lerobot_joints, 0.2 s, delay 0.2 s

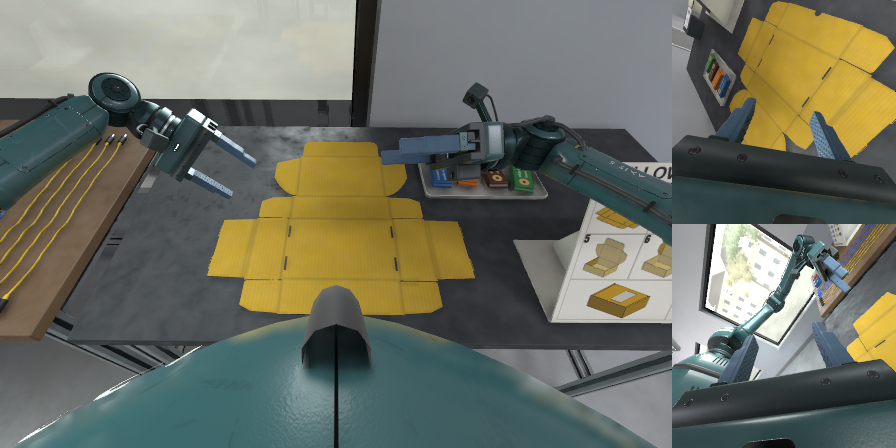R joints 55 51 -64 93 -17 61 -45, 442 -87 298, -15 99 5, 66 14 -74, 70. L joints 61 47 -61 76 115 -78 36, 518 183 183, -8 -73 -68, -31 66 -68, 70. Torso joints 442. Base. Head 0 52. Camera 105 0 564, 62 0 -78, 0 -100 0
{"right_j1.pos": 54.6, "right_j2.pos": 51.3, "right_j3.pos": -64.1, "right_j4.pos": 93.4, "right_j5.pos": -17.3, "right_j6.pos": 61.4, "right_j7.pos": -45.4, "right_grip.pos": 64, "left_j1.pos": 61.4, "left_j2.pos": 46.7, "left_j3.pos": -61.0, "left_j4.pos": 76.5, "left_j5.pos": 115.2, "left_j6.pos": -78.1, "left_j7.pos": 36.4, "left_grip.pos": 64, "t1.pos": 442.5, "forward.pos": 0.0, "left.pos": 0.0, "turn_left.pos": 0.0, "pan.pos": 0.0, "tilt.pos": 51.6}

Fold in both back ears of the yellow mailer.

{"right_j1.pos": 49.1, "right_j2.pos": 53.2, "right_j3.pos": -64.2, "right_j4.pos": 96.3, "right_j5.pos": -7.9, "right_j6.pos": 48.0, "right_j7.pos": -33.4, "right_grip.pos": 64, "left_j1.pos": 68.1, "left_j2.pos": 36.7, "left_j3.pos": -67.7, "left_j4.pos": 67.4, "left_j5.pos": 102.2, "left_j6.pos": -80.7, "left_j7.pos": 37.2, "left_grip.pos": 64, "t1.pos": 442.6, "forward.pos": -0.2, "left.pos": -0.1, "turn_left.pos": 0.0, "pan.pos": 0.2, "tilt.pos": 51.5}
